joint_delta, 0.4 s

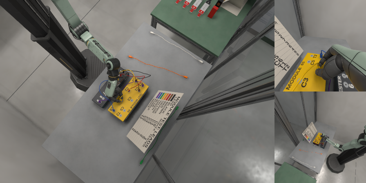R joints 53 11 87 -37 -67 101, 360 -558 133, 38 -41 -83, -74 -67 0, 1, tips 20 42 148, 22 69 150, 9 54 75, -13 52 67. Torso joints 826. Base. Camera 455 -776 1289, 3 22 -98, 99 -11 0

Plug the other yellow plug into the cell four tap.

R497516488503471480499t503526490i504475489m500500500r500500500 B500500500
